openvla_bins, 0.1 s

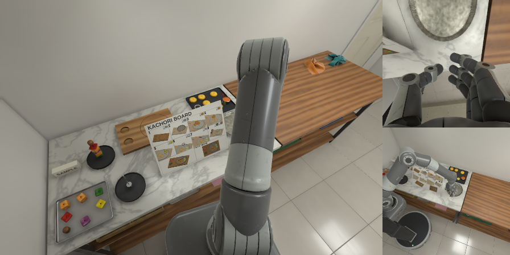R 349 -8 971, 4 63 78, 96 -24 15, 13, tips 0 -19 174, 30 17 177, 0 17 177, -30 17 177. Base. Camera 904, 0 -64 -77

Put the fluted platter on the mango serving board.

127 129 135 129 146 149 32 128 127 128 128 130 128 128 130 128 128 130 128 128 128 128
